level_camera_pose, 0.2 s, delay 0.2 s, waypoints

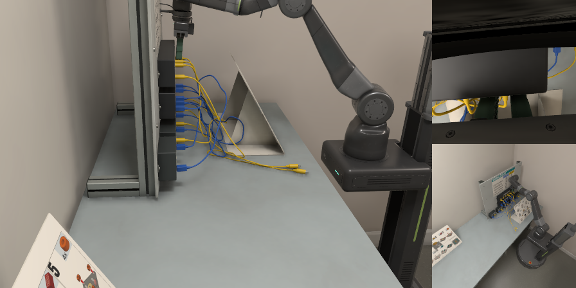R -124 324 1510, -8 100 -1, -9 0 100, 12. Base. Camera 613, 1 40 92, 100 -2 0
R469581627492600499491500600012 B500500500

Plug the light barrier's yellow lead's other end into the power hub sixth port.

R469581627491600500491500600027 B499500500
